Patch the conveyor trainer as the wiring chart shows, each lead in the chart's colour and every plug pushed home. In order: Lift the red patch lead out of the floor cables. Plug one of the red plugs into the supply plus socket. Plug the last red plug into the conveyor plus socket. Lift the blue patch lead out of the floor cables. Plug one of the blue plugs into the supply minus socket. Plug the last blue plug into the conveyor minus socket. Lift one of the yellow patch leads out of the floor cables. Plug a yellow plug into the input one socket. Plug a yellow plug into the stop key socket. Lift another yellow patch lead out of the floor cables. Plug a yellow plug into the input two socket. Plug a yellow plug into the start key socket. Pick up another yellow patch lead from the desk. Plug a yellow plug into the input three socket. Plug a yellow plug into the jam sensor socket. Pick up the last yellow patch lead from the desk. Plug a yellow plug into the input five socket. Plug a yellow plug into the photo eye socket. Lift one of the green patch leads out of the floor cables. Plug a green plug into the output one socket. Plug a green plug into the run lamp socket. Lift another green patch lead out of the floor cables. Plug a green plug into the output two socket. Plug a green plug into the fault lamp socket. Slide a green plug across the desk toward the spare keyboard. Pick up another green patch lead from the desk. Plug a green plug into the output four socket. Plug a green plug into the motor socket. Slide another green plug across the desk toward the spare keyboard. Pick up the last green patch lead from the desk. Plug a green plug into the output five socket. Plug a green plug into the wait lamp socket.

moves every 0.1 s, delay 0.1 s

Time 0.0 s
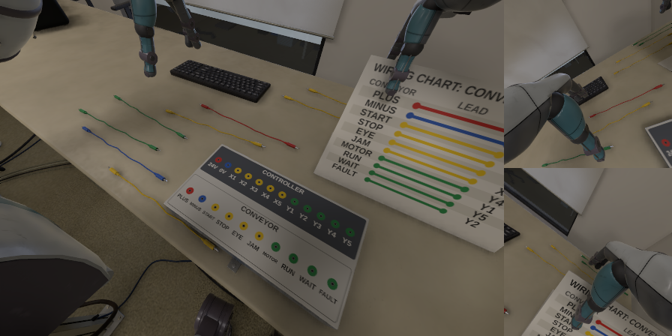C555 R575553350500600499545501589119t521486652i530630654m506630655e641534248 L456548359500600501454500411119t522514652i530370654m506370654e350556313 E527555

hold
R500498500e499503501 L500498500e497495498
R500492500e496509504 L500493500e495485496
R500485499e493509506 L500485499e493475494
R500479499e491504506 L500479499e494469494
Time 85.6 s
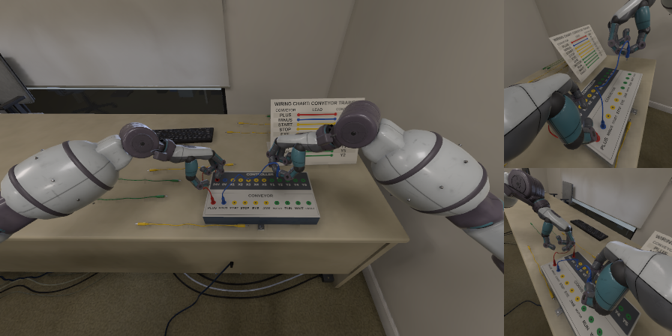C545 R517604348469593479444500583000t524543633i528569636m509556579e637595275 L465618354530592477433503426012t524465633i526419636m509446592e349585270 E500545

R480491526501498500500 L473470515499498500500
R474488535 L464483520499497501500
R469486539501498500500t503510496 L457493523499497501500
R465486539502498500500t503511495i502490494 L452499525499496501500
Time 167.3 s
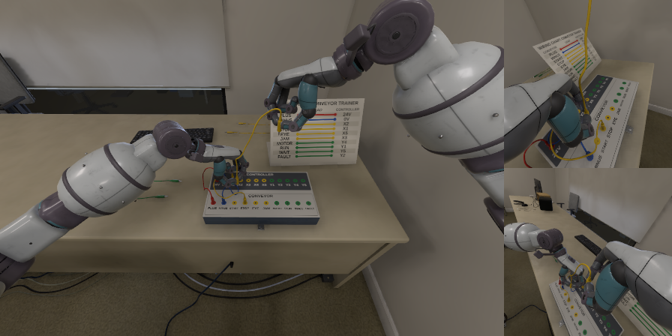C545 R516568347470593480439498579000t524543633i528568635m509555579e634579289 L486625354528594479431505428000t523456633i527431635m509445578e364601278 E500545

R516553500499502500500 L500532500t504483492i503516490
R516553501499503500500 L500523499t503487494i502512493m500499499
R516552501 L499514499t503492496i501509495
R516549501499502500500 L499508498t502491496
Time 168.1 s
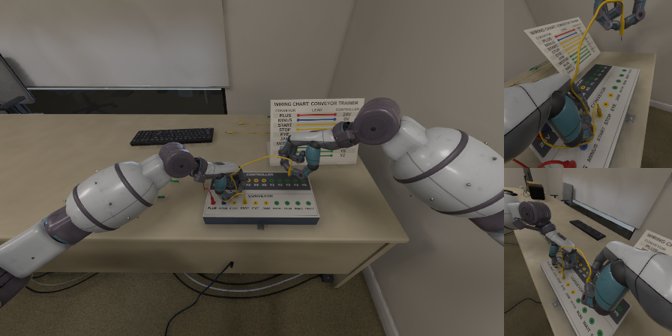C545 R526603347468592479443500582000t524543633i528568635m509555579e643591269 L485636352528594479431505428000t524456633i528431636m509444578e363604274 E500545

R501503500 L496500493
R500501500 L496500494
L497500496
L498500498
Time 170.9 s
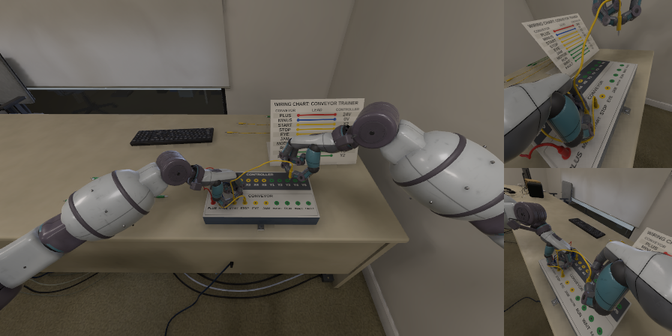C545 R527605347469593479444500583000t524543633i528568635m509555579e643592268 L483641348529593477431504427000t524456633i527431636m509444578e361605270 E500545

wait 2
Lt503481491i504517490
L500501499t502488494i502510493m500501504
Lt501500499i500497498m500503509
Lt501508502i499489500m500502513
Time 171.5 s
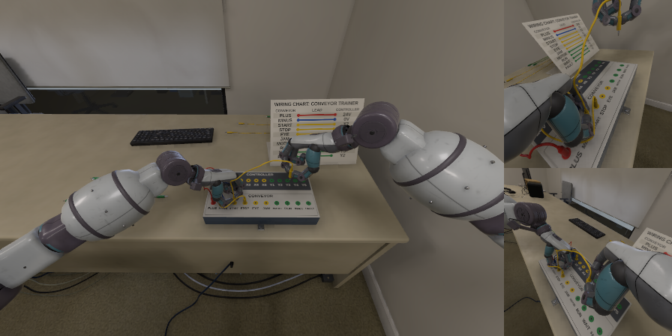C545 R527605347469593479444500583000t524543633i528568635m509555579e643592268 L483641349529593478431504427000t524456633i527431636m509444579e361605270 E500545

Lt500510502i498487500
Lt500510502m499499506
Lt499507499i499497500
hold
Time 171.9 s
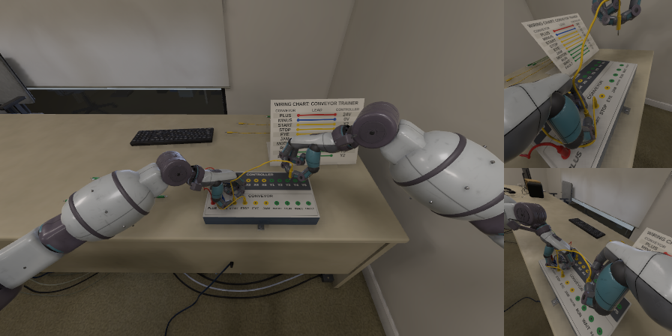C545 R527605347469593479444500583000t524543633i528568635m509555579e643592268 L483641348529593477431504427012t525465634i526418635m508446593e361605270 E500545

Li500501500
Li500501500
hold
L499498500
L498495501t499501500
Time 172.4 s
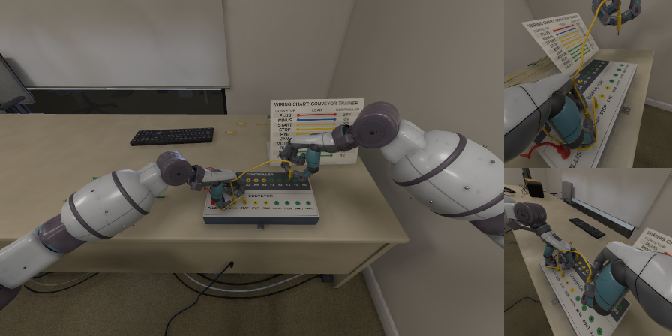C545 R527605347469593479444500583000t524543633i528568635m509555579e643592268 L483641348529593477431504427014t524466633i526419635m508446593e361605270 E500545

L495489503t499500501
L492484505
L488476508
L486470510
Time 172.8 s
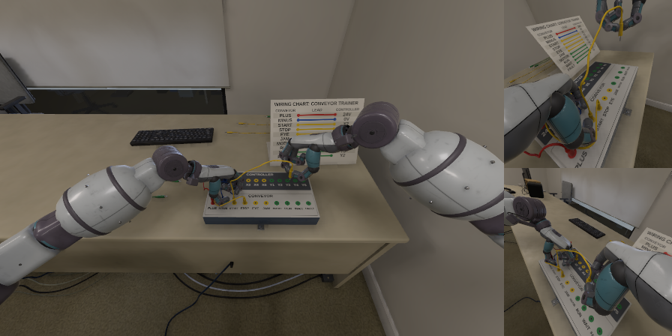C545 R527605347469593479444500583000t524543633i528568635m509555579e643592268 L481636350529593477431504427012t524465633i526419635m508446593e360603270 E500545

L486461511
R499500501 L487455510
R497498505 L488450509t500499500
R493497511 L486452510499500500500
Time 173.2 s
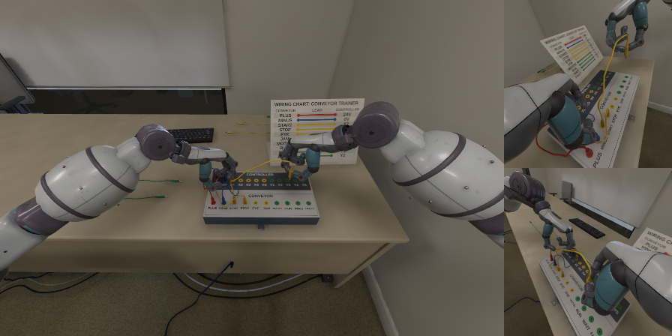C545 R527605348469593479444500583000t524543633i528568635m509555579e643592269 L474617354529593478431504427014t524466634i526419635m508446593e357595275 E500545

R487494521500499500500 L480460514499499500500e492478508
R480491531501498500500 L471473519498497500500
R473489539501498500500 L462486524498496500500
R468488542501498500500 L455495528498495500500
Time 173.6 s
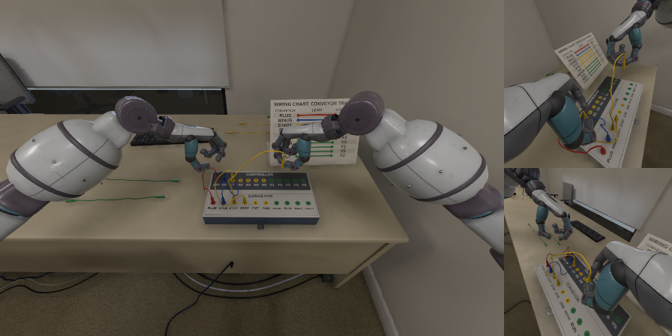C545 R519601360469593479442499581000t524543633i528568635m509555579e633594281 L463604362530593477434502425013t524465634i526419635m508446593e354587276 E500545

R463487541502498500500 L453500529499494501500
R459488535503497499500 L456501528499494501500
R455488526503497500500 L464501522499496501500
R453490517502497500500 L474501516499497501500
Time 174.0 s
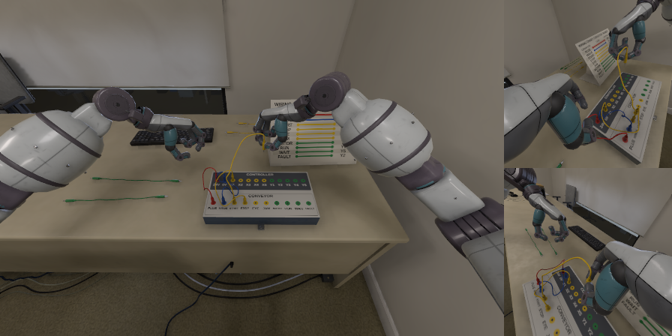C545 R505597373470593479439498579000t524543633i528568635m509555579e620593294 L447604372531592477439501421013t524465634i526419635m508446593e352585274 E500545

R456496509502498500500 L485500509
R463507503502498500500e476503514 L493500504
R475524500502498500500e487510502
R486538499
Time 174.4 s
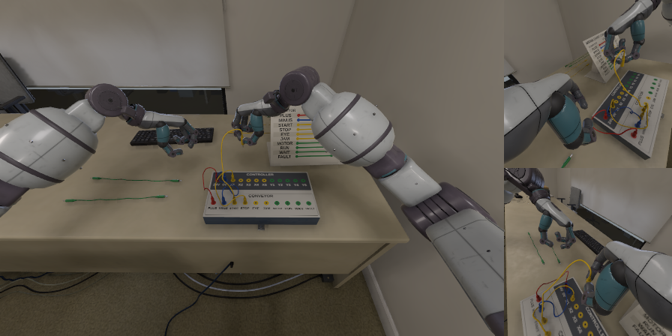C545 R488597377472594479436497576000t524543633i528568635m509555579e606593305 L442604376531592477441500419013t524465634i526419635m508446593e351584274 E500545

R495550499
R499555499
R501555500
R500550500
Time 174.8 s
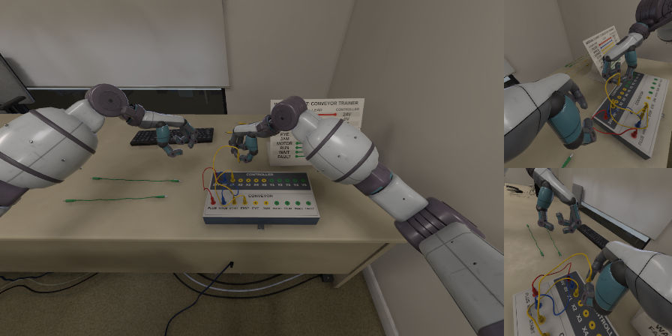C545 R486618376472594480435497576000t524543633i528568635m509555579e604602301 L442604376530593477441500419013t524465634i526419635m508446593e351584274 E500545

R500542499
R500532499
R500520500
R501512500
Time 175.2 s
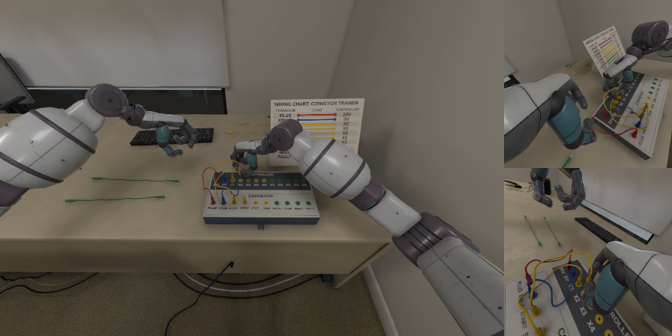C545 R486634376471594480435496576000t524543633i528568635m509555579e603609295 L442604376530593477441500419013t524465634i526419635m508446593e351584274 E500545

hold
R500501500
hold
hold
hold
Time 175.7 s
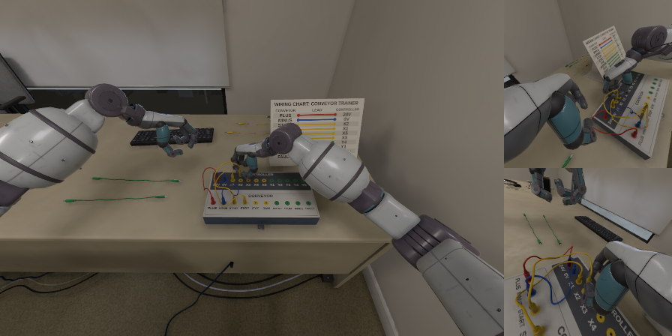C545 R486636376471594480435496576000t524543633i528568635m509555579e603610294 L442604376530593477441500419013t524465634i526419635m508446593e351584274 E500545

hold
R500501500499500501500
R501503500498500502500
R501505500498500502500
R501505499498500502500
R500505499e502500499
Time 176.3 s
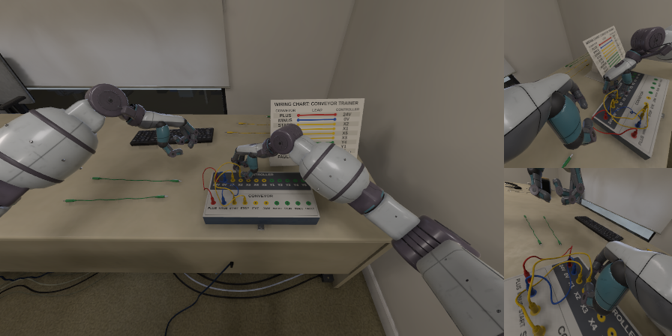C545 R486637376469592478435496576000t524543633i528568635m509555579e603611293 L442604376530593477441500419013t524465634i526419635m508446593e351584274 E500545

R500506500
R500506500
R500506500 L500500501
R500506500
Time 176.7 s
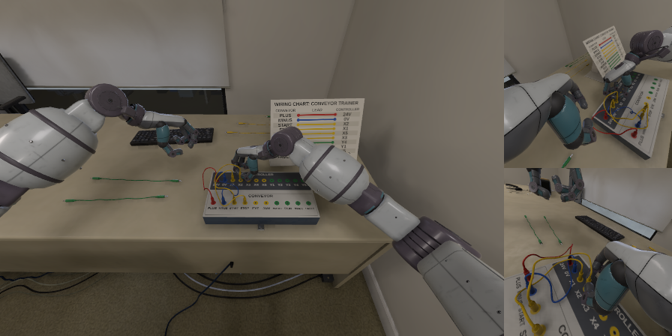C545 R486639376468592477435497576000t524543633i528568635m509555579e603611293 L442604376530593477441500419013t524465634i526419635m508446593e351584274 E500545

R500507500
R500508500
R500510500
R500509500
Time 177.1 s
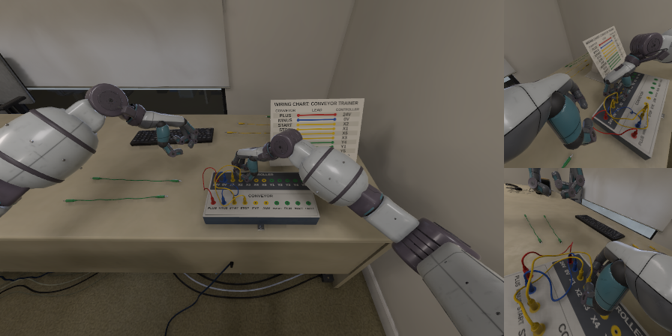C545 R486641376468592477436496576000t525543633i528568635m509555579e603612293 L442604376530593477441500419013t524465634i526419635m508446593e351584275 E500545

R500511500
R500512500
R500514500
R499512500
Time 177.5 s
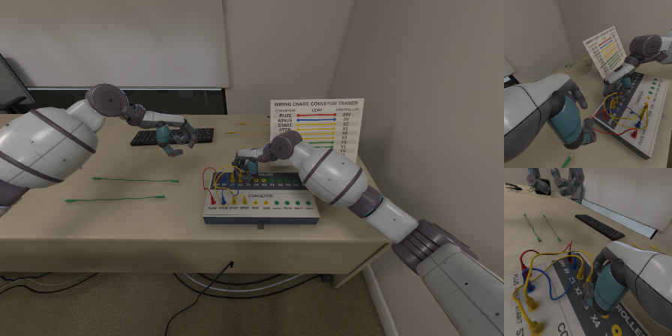C545 R486642377468592477436496576000t525543633i528568635m509555579e603613292 L442604376530593477441500419013t524465634i526419635m508446593e351584275 E500545

R500501501500500500500
R500501500
hold
hold
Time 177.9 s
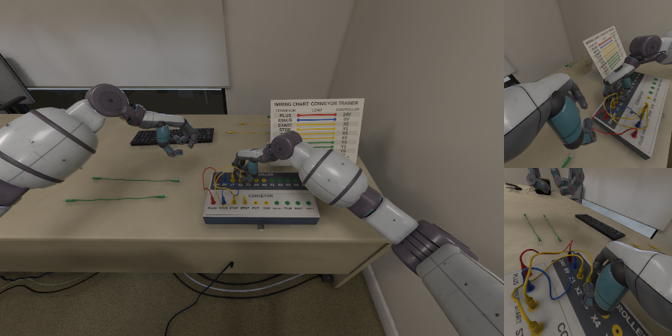C545 R486642376468592477436496576000t525543633i528568635m509555579e603613292 L442604376530593477441500419013t524465634i526419635m508446593e351584275 E500545

hold
hold
R500500500
hold
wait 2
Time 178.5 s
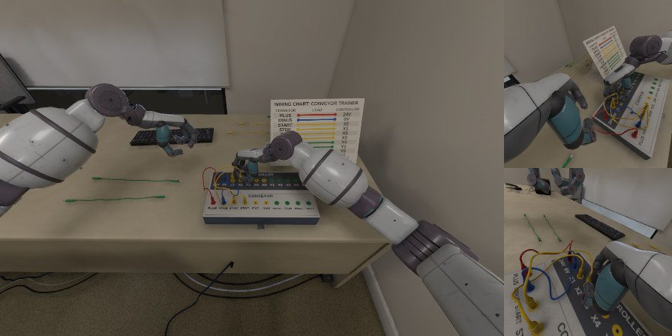C545 R486642376468592478436496576000t525543633i528568635m509555579e603613292 L442604376530593477441500419013t524465634i526419635m508446593e351584275 E500545

hold
Rt501511495i502490494 L503496501501500501500
Rt500501500i500499500 L506489502502499503500
Rt500499500i500501500 L512479504503498506500
L517469505505497508500
R501501501t500499500i500501500 L522460507507496510500
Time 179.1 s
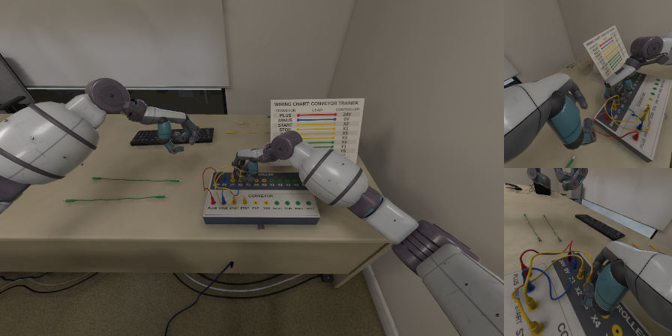C545 R486642376468592478436496576000t525542633i528569636m509555579e603613292 L444600377527594480442499418013t524465634i526419635m508446593e352582277 E500545

R502499501499500500500t500499500 L525454508508495512500
R504494502t500495500i499504500 L526452508508495513500
R507489505t500492500i498511499m500499506 L525454508507496512500
R511484507i498512499m500500507 L522462506506497510500
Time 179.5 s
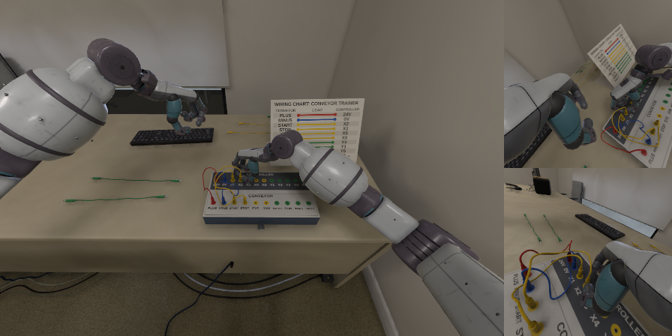C545 R487641377468592477436497576003t525540633i527571636m509555579e603612292 L453582380512599492448499415013t524465634i526419635m508446593e358575289 E500545

R514481509t500497500i499507500m500500507 L517471505505497508500
R516475511t500501500m500500507 L510482503504498505500
R515469511m500499506 L504490501502499503500
R513460510m500500505 L501497500
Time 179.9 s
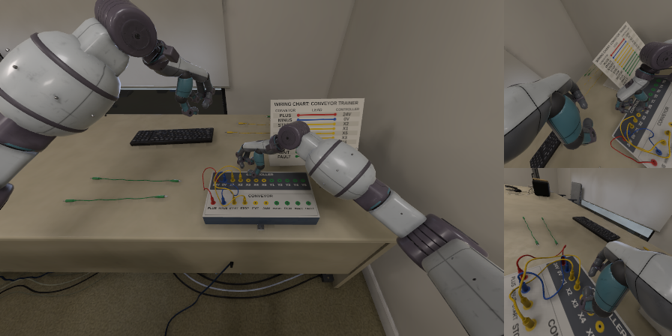C545 R492633380468592477436497576013t525534633i526582635m509555588e606608294 L459569383501600500452500412013t524465634i526419635m508446593e364568299 E500545

R511454507 Le499496500
R513450506501500499500
R515450504501501498500 L500500500
R522455501501502496500
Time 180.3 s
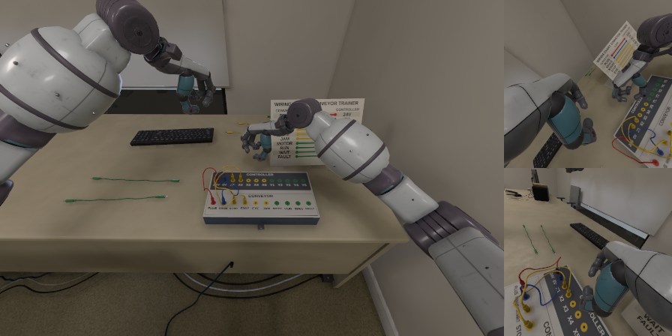C545 R499613384469592478436496576012t525535633i526582635m509555593e610598299 L460569383500600500452500412013t524465634i526419635m508446593e365567299 E500545

R529459499502503495500e521474503
R537465498503504493500
R542469497504505492500
R545470496504506492500
